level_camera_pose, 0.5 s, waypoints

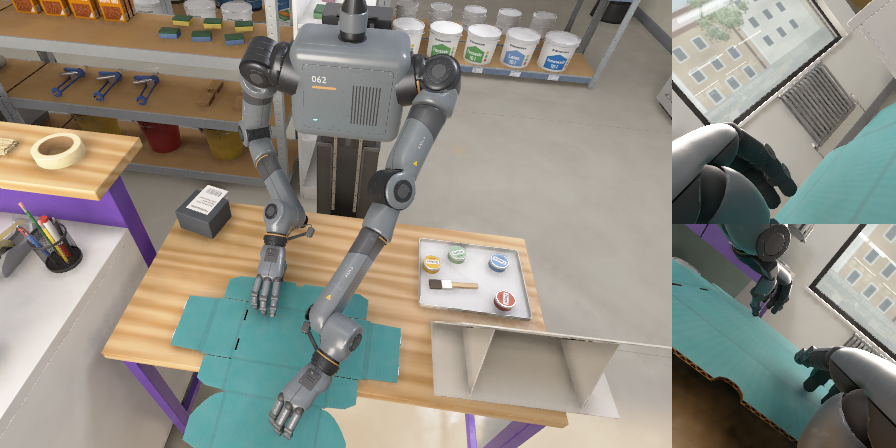R -132 939 602, -4 95 -30, -14 -31 -94, 91, tips 18 18 108, 32 134 106, 6 119 117, -18 109 113. L -78 937 288, -28 88 -38, 53 47 71, 31, tips 17 -23 124, 26 -70 125, 6 -70 124, -15 -70 121. Base. Camera 1752, 3 73 68, 100 -3 0
R467735401496595470486469406091t500500500i500500500m500500500r500500500 L480734322472588462553547571031t500500500i500500500m500500500r500500500 B500500500

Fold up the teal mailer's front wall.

R467735396496595470486470406095i501503497m500508500r500508500 L480734322472589463553546571031t500500499i500499500
